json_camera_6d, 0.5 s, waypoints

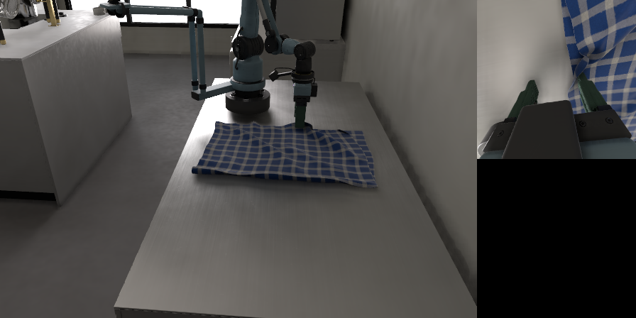R 192 -128 1275, 0 87 49, -10 49 -87, 70. Camera 540, 0 -87 -49
{"arm": {"position": [0.192, -0.128, 1.275], "rotation": [0.995, 0.049, -0.086, -0.098, 0.488, -0.867], "gripper": 0.070}}

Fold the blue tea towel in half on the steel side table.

{"arm": {"position": [0.200, -0.148, 1.255], "rotation": [0.988, 0.078, -0.136, -0.157, 0.485, -0.861], "gripper": 0.070}}
